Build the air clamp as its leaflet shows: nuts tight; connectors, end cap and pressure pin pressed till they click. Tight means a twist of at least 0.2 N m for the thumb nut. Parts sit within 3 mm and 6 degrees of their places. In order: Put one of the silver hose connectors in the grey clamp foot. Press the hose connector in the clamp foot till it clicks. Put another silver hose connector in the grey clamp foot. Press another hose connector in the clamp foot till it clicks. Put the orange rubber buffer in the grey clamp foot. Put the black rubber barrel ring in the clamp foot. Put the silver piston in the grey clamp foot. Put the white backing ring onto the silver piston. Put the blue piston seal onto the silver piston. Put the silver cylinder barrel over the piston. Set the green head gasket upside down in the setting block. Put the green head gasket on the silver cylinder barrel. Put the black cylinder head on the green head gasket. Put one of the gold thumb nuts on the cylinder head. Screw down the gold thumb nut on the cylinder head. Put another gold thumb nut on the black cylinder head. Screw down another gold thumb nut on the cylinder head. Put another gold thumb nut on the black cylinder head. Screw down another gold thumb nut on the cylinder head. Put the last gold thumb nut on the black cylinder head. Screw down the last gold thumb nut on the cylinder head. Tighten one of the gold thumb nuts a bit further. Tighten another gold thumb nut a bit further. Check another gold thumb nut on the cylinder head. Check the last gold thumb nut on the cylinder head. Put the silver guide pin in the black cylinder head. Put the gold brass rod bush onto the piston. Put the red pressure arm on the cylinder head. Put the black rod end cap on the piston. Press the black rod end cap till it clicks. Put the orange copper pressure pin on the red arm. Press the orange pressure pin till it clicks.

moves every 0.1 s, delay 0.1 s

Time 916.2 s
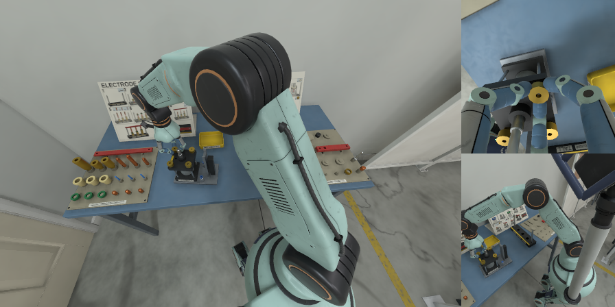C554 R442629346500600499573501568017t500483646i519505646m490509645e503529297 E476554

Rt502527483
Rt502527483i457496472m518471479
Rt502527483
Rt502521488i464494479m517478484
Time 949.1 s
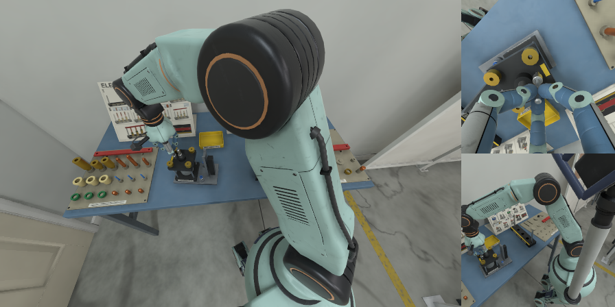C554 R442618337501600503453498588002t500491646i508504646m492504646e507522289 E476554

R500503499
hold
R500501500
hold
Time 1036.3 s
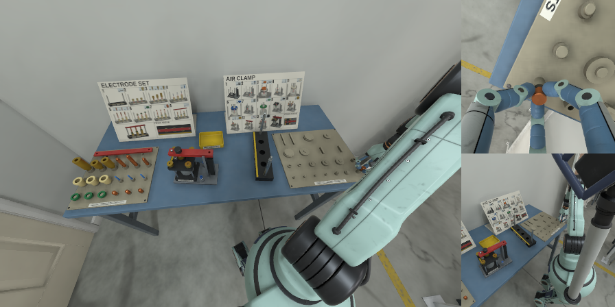C554 R652654339500600500491500600012t500487646i513507646m487507646e596535303 E476554

hold
R500497500
R500494500
R500492500
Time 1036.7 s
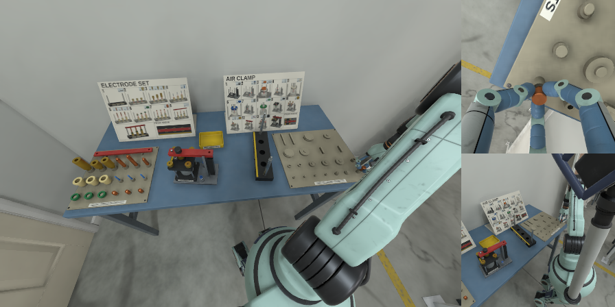C554 R652653339500600500491500600012t500487646i513507646m487507646e595535302 E476554

R500491500
R500488501
R500486501
R500485501
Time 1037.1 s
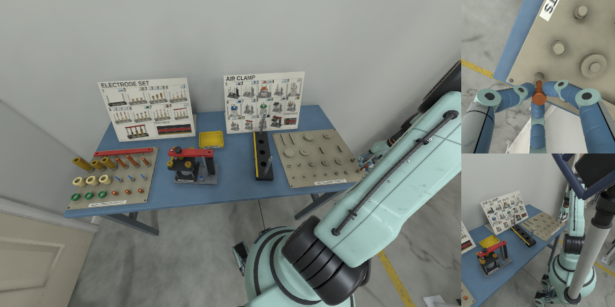C554 R652648339500600500491500600012t500487646i513507646m487507646e594533301 E476554

R501485501
R500483500
R497480500
R487477501500498500500
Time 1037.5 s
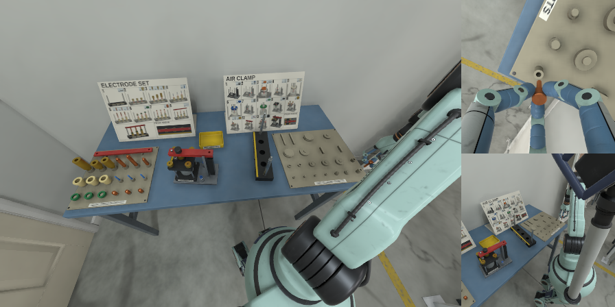C554 R652641339500600500491500600012t500487646i513507646m487507646e592530300 E476554

R475475503501495500500
R465477505500493500500
R459480506500492500500
R457481507500492500500i486494493
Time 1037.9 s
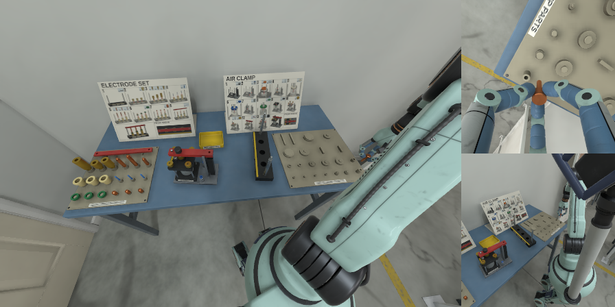C554 R637630341501600500482500598012t500487646i513507646m487507646e579521295 E476554

R458479508500491501500
R458478509500491501500
R457479510500491501500
R457481511500491501500
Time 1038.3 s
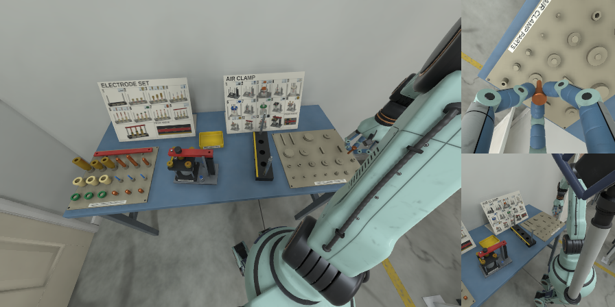C554 R621622344501600501470500595012t500487646i513508646m487507646e569516291 E476554

R457481510500492501500
R458481509500492500500
R458481509500491500500
R456482508500491501500
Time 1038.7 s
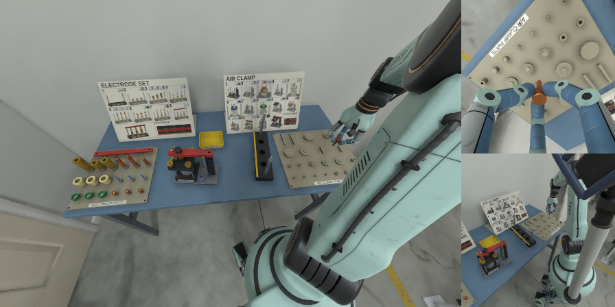C554 R600612349501600501456500590012t500487646i513508646m487507646e555511284 E476554

R454484506500490501500
R454487504500489501500
R453489503500488501500
R452491500499488501500
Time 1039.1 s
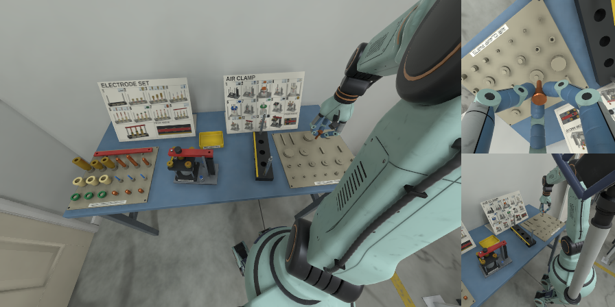C554 R582607351501600501444500583012t500487646i513508646m487507646e549509279 E476554

R451492499499487501500
R453493499500487501500
R454494499500487501500
R454495499500488501500
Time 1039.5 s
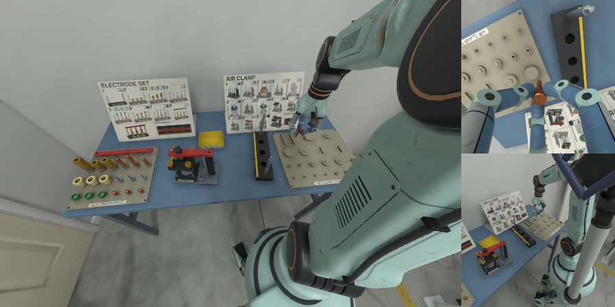C554 R561603350501600500429500571012t500487646i513508646m487507646e544507272 E476554

R452496499500488501500
R451496499500487501500
R451495498500487501500i486494493m514494493
R452495496500488501500
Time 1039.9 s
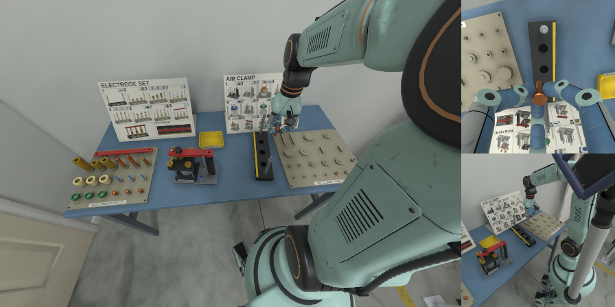C554 R540601349501600501417501556012t500487646i513508646m487507646e542506268 E476554

R452497494500488501500
R454499493500488501500
R454501492500487501500
R455503491499487501500
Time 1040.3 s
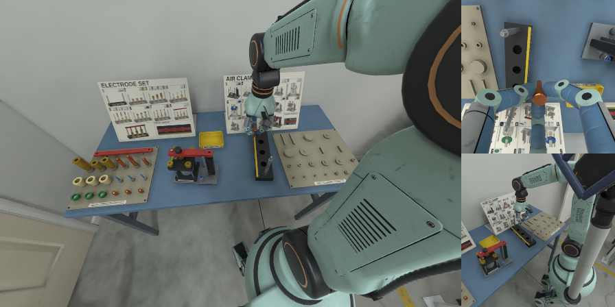C554 R519600346501600501408501540012t500488646i513508646m487507646e541506268 E476554

R454503490499488501500
R454502489500488501500
R455501488500487501500
R458501489500488501500
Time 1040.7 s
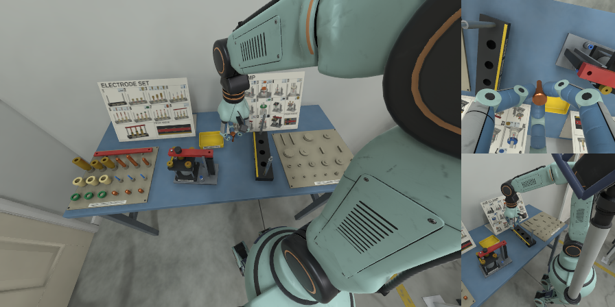C554 R497601340501600501402501519012t500488646i513508646m487507646e538507271 E476554

R462502492500490501500
R468506493499492501500
R475510494499494501500
R482510496500496500500
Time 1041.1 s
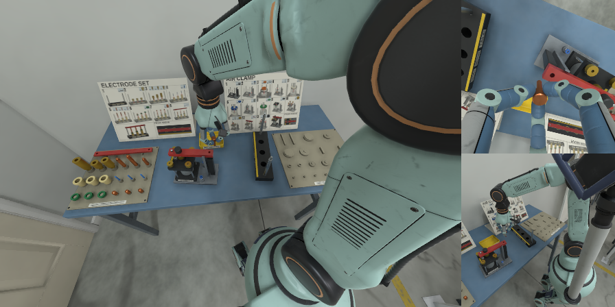C554 R484603337501600500400501508012t500488646i513508646m487507646e535508274 E476554

R487507497500497500500
R493504499
hold
R500500500500500501500i485495492
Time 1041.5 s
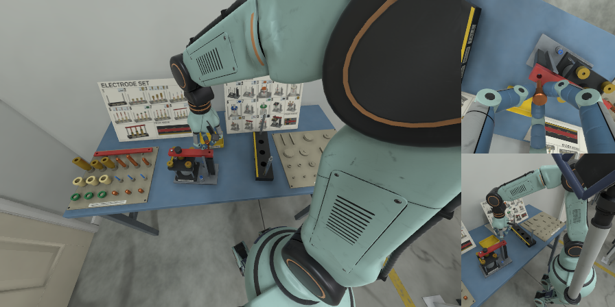C554 R479606336501600500400501504012t500488646i513508646m487507646e532509276 E476554

hold
hold
R500501500
R500503500
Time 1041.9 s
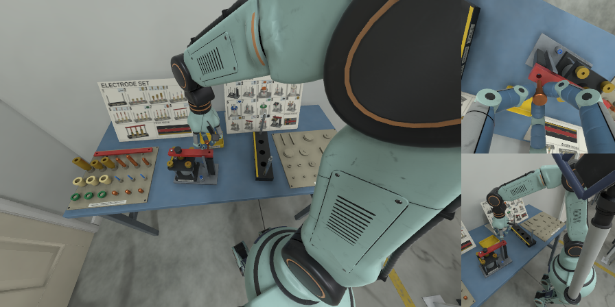C554 R479606336500600500400500504012t500488646i513508646m487507646e532509276 E476554

R501505500
R501506499500500501500
R501505499
R501503500
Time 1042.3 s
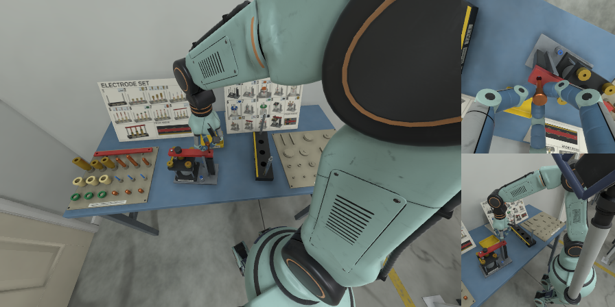C554 R479608336499600500400499504012t500488646i513508646m487507646e532509276 E476554

hold
R500501500
hold
hold
R499501500
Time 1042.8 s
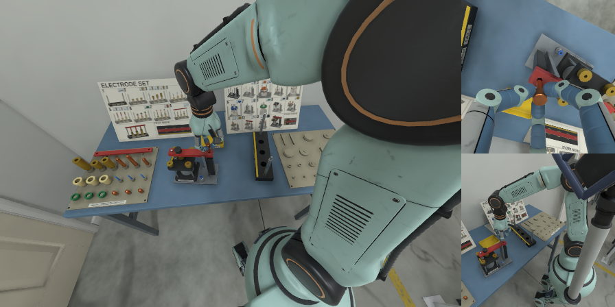C554 R479609336499600500400499504012t500488646i513508646m487507646e532509276 E476554

R499502499
R499502500
hold
R500502500t500508497m515493492
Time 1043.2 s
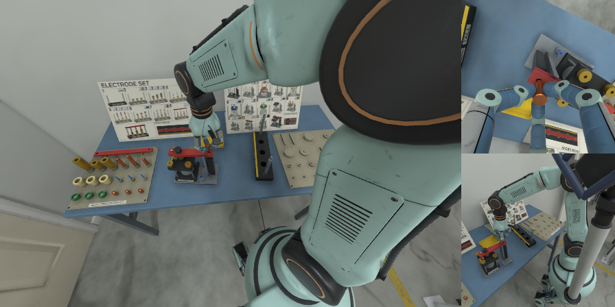C554 R479609336499600500400499504012t500488646i513508646m487507646e531509277 E476554

R500503500
R500503500
R500502499
R500503499
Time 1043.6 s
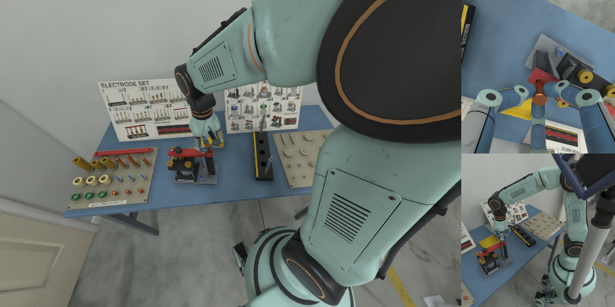C554 R479610336499600500400499504012t500488646i513508646m487507646e531510277 E476554

hold
hold
R499501499
R499499499
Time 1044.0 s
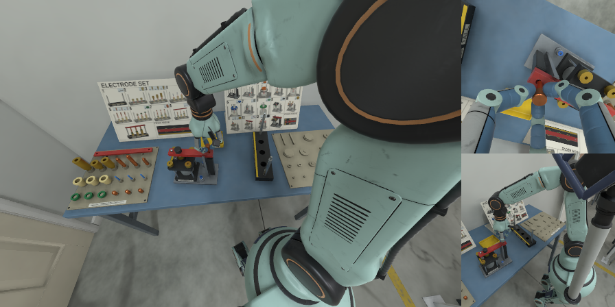C554 R479610336499600501400499504012t500488646i513508646m487507646e531510277 E476554

R500499500
R501499500
hold
hold
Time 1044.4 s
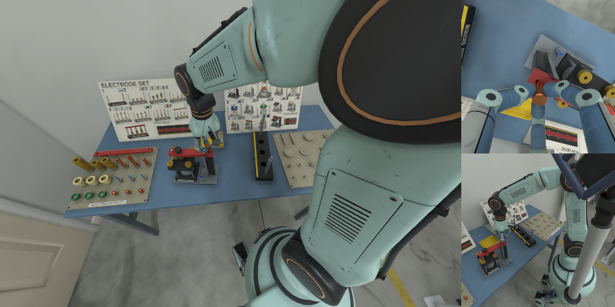C554 R479610336499600500400499504012t500488646i513508646m487507646e531509277 E476554

hold
R501500501
R502500502
hold
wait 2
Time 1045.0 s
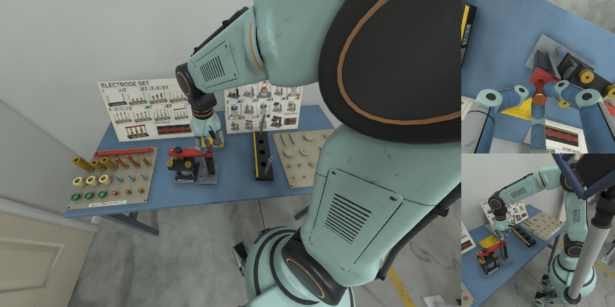C554 R479610336499600500400499504012t500488646i513508646m487507646e531509277 E476554

R500500499
hold
R500501500
R500502500
R500503500t500508495i486495493m515494492
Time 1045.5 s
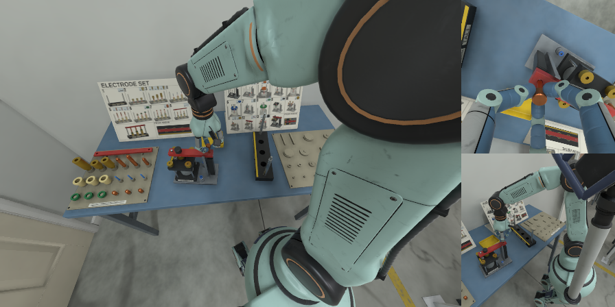C554 R479610336499600500400499504012t500488646i513508646m487507646e531509277 E476554

hold
R500501501
hold
R500500500
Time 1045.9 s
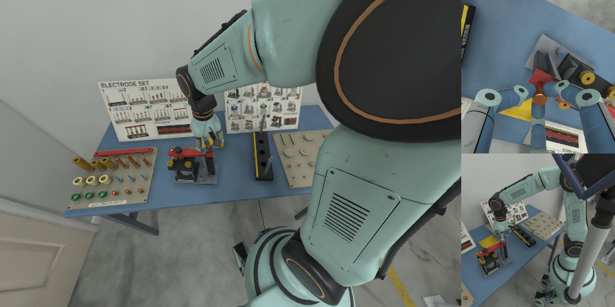C554 R479611336499600500400499504012t500488646i513508646m487508646e531510277 E476554

hold
hold
R500501500
R500502500
R500503500
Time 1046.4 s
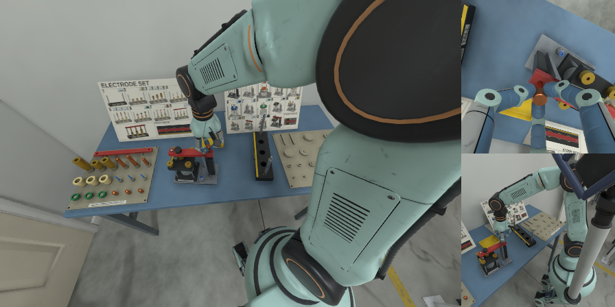C554 R479612336499600500400499504012t500488646i513508646m487508646e531510277 E476554

R499503500
R499503500
R499504500
R499504499
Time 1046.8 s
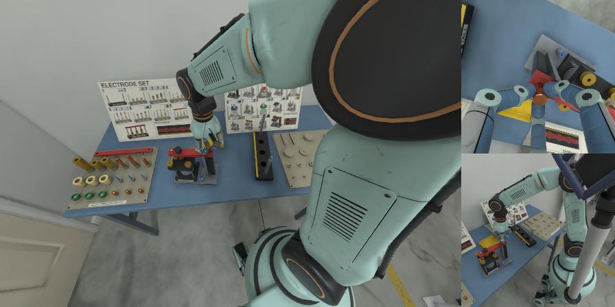C554 R479613336499600500400499504012t500488645i513508646m487508646e531510278 E476554

R499505499
R500505500
R501504500
hold
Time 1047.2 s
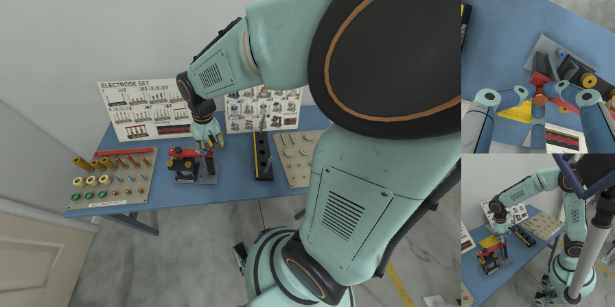C554 R479614336499600500400499504012t500488645i513508646m487508646e530510279 E476554

hold
hold
Rt500504498i493497497m508497496
Rt500500499i499500500m501500500
R500500500t500498500i502501500m498501500
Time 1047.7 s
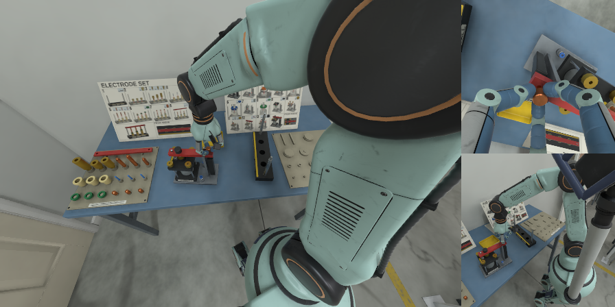C554 R479615336499600500400499504012t500488645i513508646m487508646e530510278 E476554

R500499500t500496500i503502500m497502500
R500497500t500490501i508504500m493504500
R500496500t500490501i508504500m492504500
R500497500i505502500m495503500
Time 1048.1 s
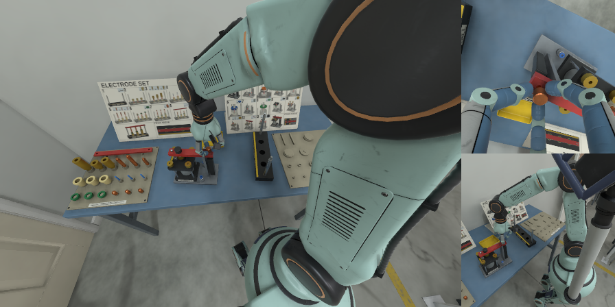C554 R479614336499600500400499504022t500482646i517510646m483510646e530510278 E476554

Rm498501500
hold
hold
R500496501
R500493501
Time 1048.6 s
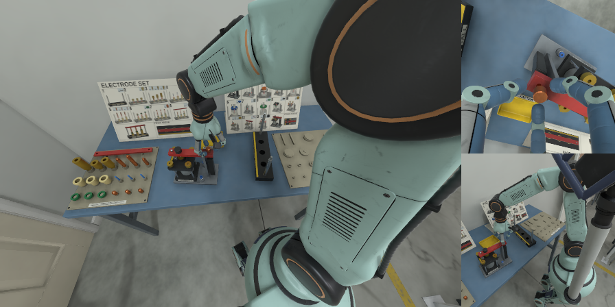C554 R479613336499600500400499504034t500476646i522512646m478513646e530510278 E476554

R499492500
R499492500
R499493500
R499495500
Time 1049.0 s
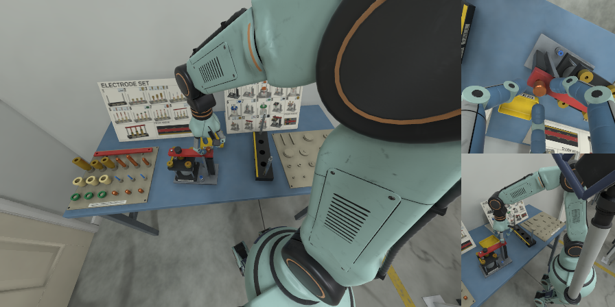C554 R479610336499600500400499504034t500476646i522512646m478513646e531510277 E476554

R499497500
hold
hold
hold
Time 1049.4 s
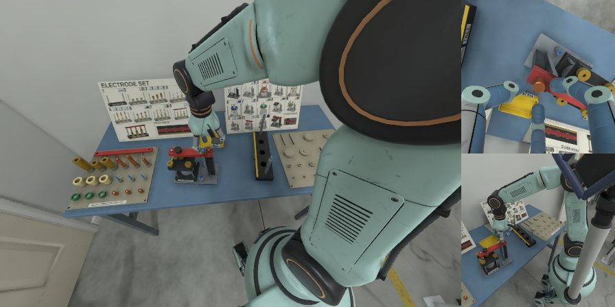C554 R479609336499600500400499504034t500476646i522512646m478513646e531509277 E476554

Rt500504500i496498500m504498500
hold
Rt500504500m504498500
Rt500504500i496498500m504497500
Rt500504500i496498500m504497500
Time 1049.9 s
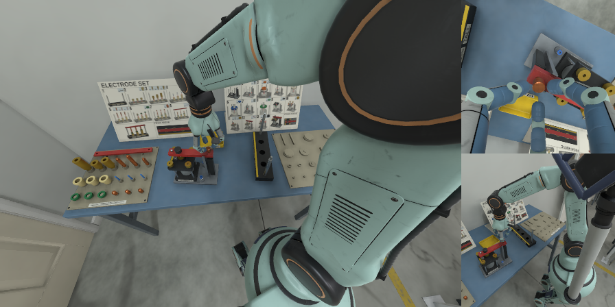C554 R479609336499600500400499504025t500480646i518511646m482510647e531509277 E476554

Rt500504500i496498500m504497500
Rt500504500i496498500m504498500
Rt500504500i496498500m504498500
Rt500504500i496498500m505498500
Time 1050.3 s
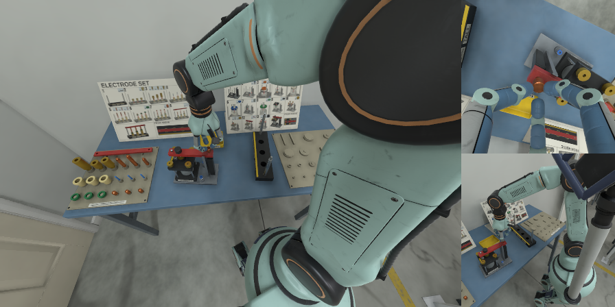C554 R479609336499600500400499504013t500486646i513508646m487507647e531509277 E476554

Rt500504500i496497500m505497500
Rt500504500i496497500m505497500
Rt500504500i496497500m505497500
Rt500504500i496498500m505497500
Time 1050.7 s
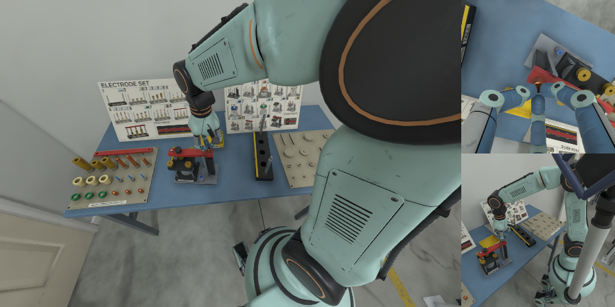C554 R479609336499600500400499504003t500490646i509505647m492504647e531509277 E476554

Rt500505500i495498500
Rt500502499i497498498m504498498
Rt500508496i489494494m512493493
Rt500514492i482490488m519489487
Rt500518490i478488485m523487483
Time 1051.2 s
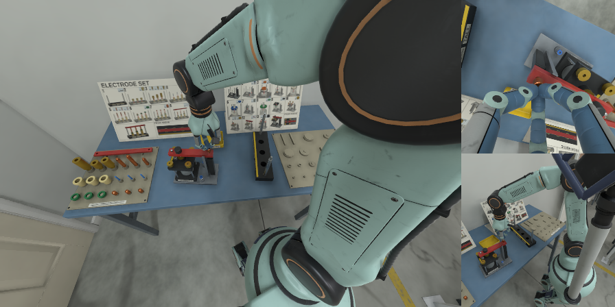C554 R479609336499600500400499504000t500493647i506503647m495503647e531509277 E476554

Ri479488485m522487483
R500501500
R499502499
R499502499
R499503500
R500503501
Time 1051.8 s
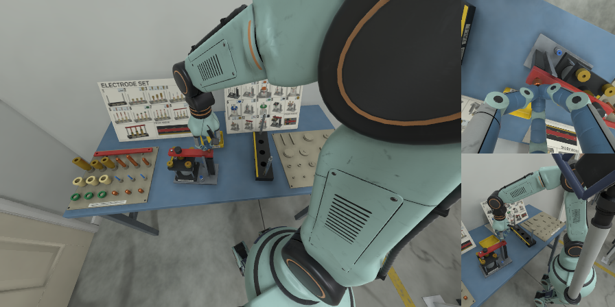C554 R478609336499600500400499504000t500494646i506503647m495503647e531510277 E476554

R500503500
R500504500
R500505499
hold
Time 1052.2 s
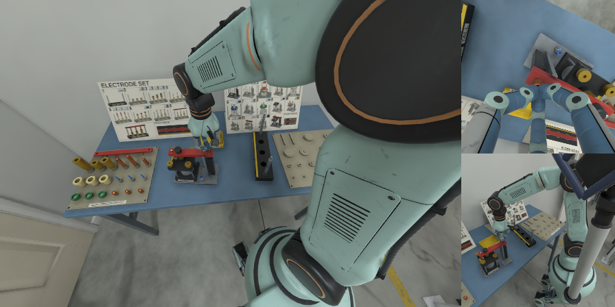C554 R478610336499600501400499504000t500494646i506503647m495503647e531510277 E476554

hold
hold
R501504499
R501505499
R500506499
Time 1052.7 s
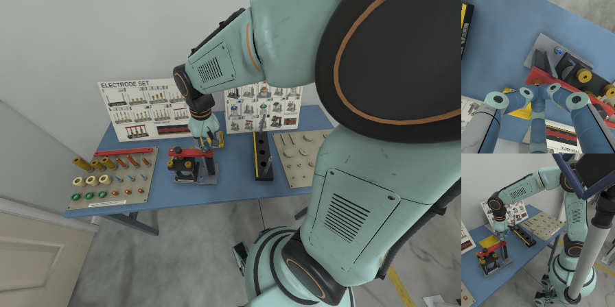C554 R478610336499600501400499504000t500494647i506503647m495503647e531510277 E476554

R500507499
R500506499
R500506499
hold
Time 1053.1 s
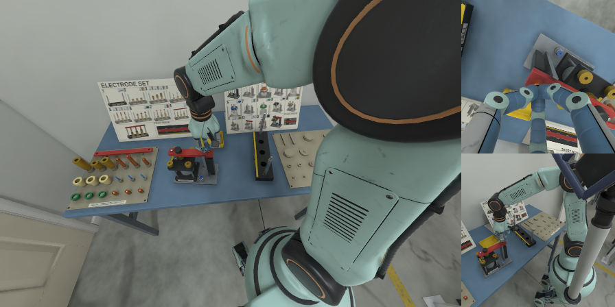C554 R478612336499600501400499504000t500494647i506503646m495503647e531510278 E476554

R500505500
R500506500
hold
hold
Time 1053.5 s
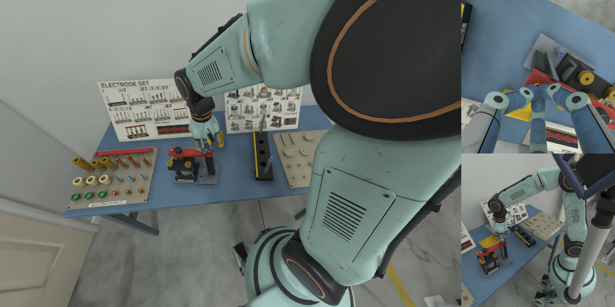C554 R478613336499600501400499504000t500494647i506503646m495503647e530510278 E476554

R500504499
hold
hold
R500505500
R501506500
R500507500
R500508500
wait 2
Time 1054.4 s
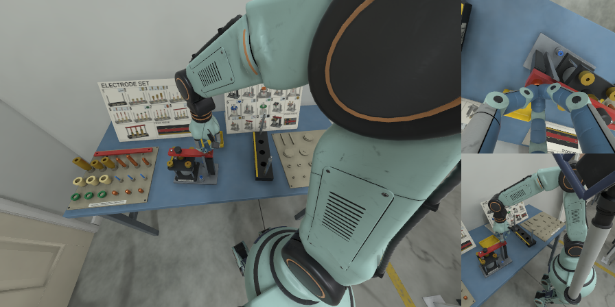C554 R478613336499600501400499504000t500494646i506503646m495503647e530510278 E476554

R500506500
R500503500
R500501500
R501499500
R501497499
hold
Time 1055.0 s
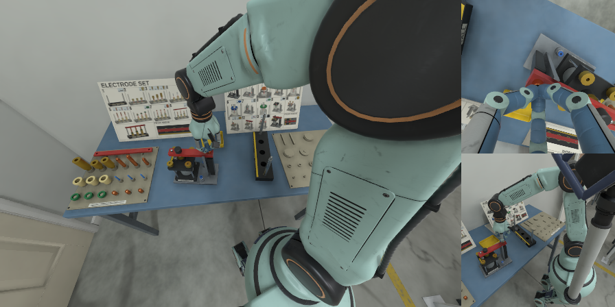C554 R479612336499600500400499504000t500494647i506503647m495503647e530510278 E476554

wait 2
Rt500516490m521487484
R500499500t500508494i487493491m513492490
Rt500494498i503502497m497502497
Rt500485500i514508500m485508499
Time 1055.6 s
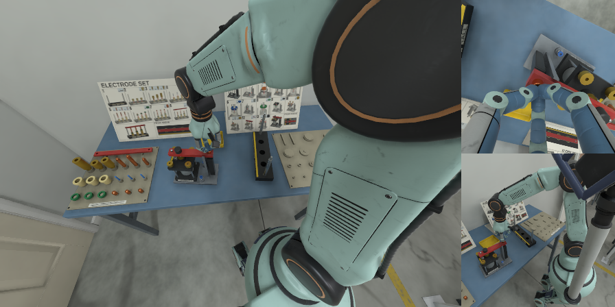C554 R479612336499600500400499504000t500493646i506503646m495503647e531510278 E476554

Rt500484501i514509501m485509500
hold
hold
hold
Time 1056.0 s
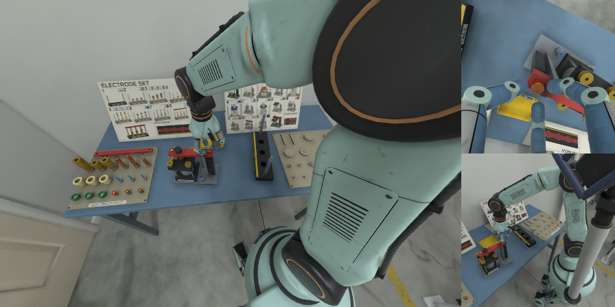C554 R479612336499600500400499504030t500476646i520511646m480511646e531510278 E476554

Ri501501500
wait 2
R500502500
R501503499
R501504499
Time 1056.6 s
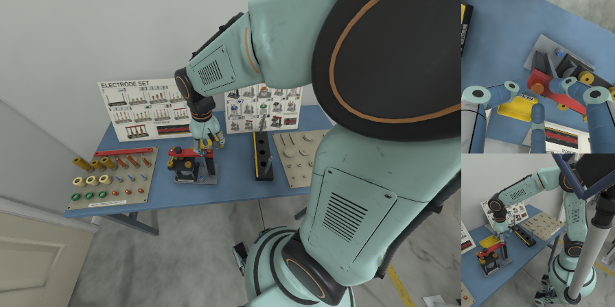C554 R479612336499600500400499504032t500476647i521512647m479512646e531510278 E476554

R500505500
R500506500
R501507500
R501506500
